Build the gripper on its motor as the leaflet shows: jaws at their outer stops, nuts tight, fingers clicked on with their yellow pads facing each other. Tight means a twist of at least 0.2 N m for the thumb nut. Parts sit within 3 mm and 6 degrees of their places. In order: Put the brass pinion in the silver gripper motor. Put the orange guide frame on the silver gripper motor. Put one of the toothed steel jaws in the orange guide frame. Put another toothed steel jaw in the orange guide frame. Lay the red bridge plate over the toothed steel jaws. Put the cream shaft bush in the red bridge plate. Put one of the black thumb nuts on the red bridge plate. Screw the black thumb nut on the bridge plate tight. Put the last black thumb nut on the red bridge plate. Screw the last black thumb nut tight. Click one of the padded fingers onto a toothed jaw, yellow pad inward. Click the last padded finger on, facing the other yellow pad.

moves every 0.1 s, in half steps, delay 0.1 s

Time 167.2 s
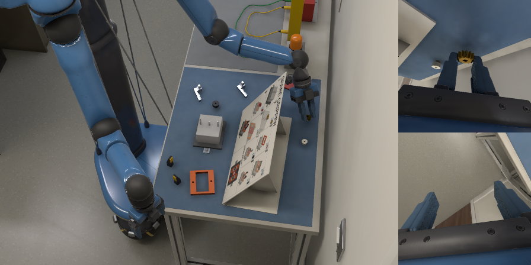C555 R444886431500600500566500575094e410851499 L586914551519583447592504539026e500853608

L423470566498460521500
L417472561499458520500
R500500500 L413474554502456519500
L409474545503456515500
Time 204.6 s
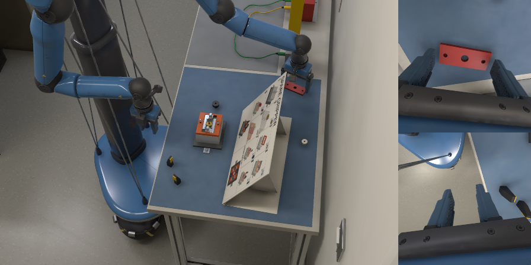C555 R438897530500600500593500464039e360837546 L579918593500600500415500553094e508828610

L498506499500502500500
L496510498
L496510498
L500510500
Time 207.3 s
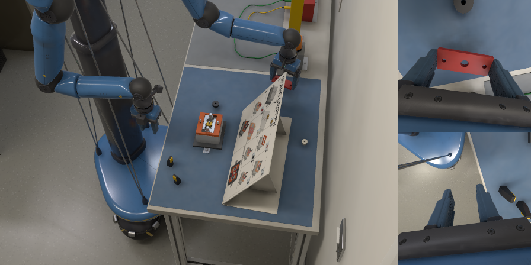C555 R438897530500600500593500464039e360838546 L564911592495600495417498556086e491837613

L403472470496494503500
L405474462499492502500
L408474455500490500500
L409476449499488497500
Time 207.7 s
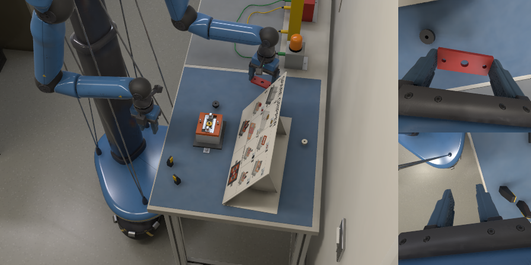C555 R438897530500600500593500464039e360838546 L543904586493600493415498552086e471842617

L413478446500486496500
L417480439500486496500
L419482434502484496500
L423484431502482496500
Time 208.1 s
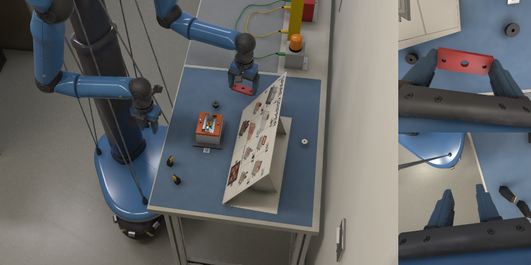C555 R438897530500600500593500464039e360838546 L524899574498600493410501544086e459843622

L427484428502482496500
L428488425504484497500
L430490421503482499500
L431496420504482502500
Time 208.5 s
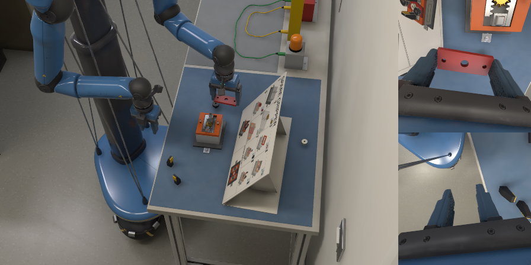C555 R438897530500600500593500464039e360838546 L507896558502600496405503532086e458842624

L437502422504484502500
L453508438503488504500
L471512460503492504500
L487510482501494503500
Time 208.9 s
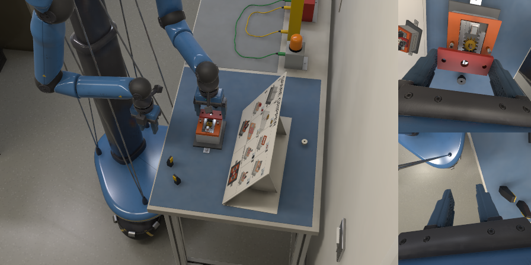C555 R438897530500600500593500464039e360838546 L494896543502600500402502520086e462842617

hold
L500500500
hold
hold
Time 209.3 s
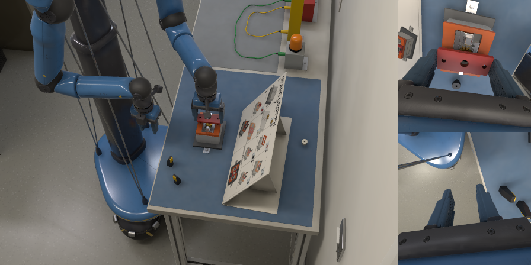C555 R438897530500600500593500464039e360837546 L493897540501600500402501518086e463842615

L499502497500502500500
L499504497
L500506500
L499508502499500502500
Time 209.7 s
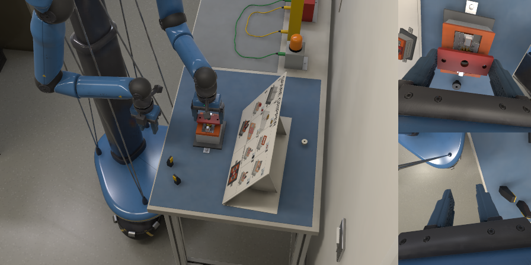C555 R438897530500600500593500464039e360837546 L492898540501600500402501519086e463842614

L499510502
L500510500
L500510500
L500510500
